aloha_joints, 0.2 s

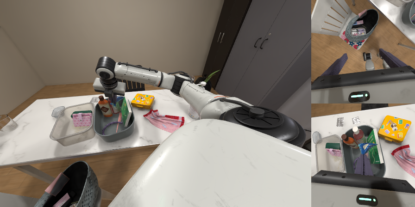R joints 71 46 -60 97 54 -95 94, 592 -303 943, 42 -16 -89, -74 -62 -24, 2. L joints 127 39 -110 105 -61 88 -120, 420 170 1042, 0 0 -100, 0 -100 0, 128. Torso joints 331. Camera 121 -69 1311, 46 -62 -63, -80 -59 0
[2.222, 0.680, -1.921, 1.828, -1.073, 1.533, -2.091, 1.00, 1.236, 0.811, -1.049, 1.696, 0.939, -1.655, 1.638, 0.01, 0.331]

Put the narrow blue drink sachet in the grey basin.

[2.222, 0.681, -1.921, 1.828, -1.073, 1.533, -2.091, 1.00, 1.255, 0.736, -1.132, 1.737, 0.942, -1.732, 1.468, 0.02, 0.331]
